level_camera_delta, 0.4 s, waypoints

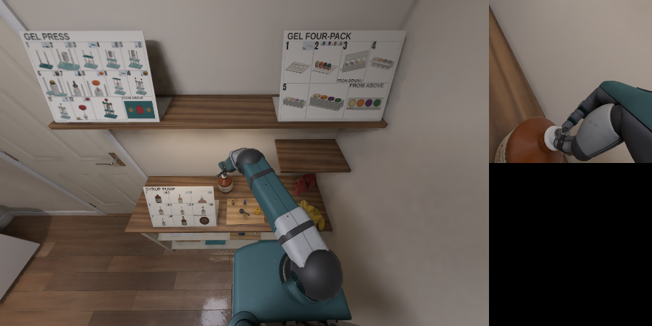R -141 915 651, 0 100 0, -44 0 90, 4, tips 16 33 124, 16 58 125, 7 45 63. Base. Camera 1912, 0 78 63, 100 0 0

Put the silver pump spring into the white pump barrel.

R500500500500500500505t500495500i499505500m500500500
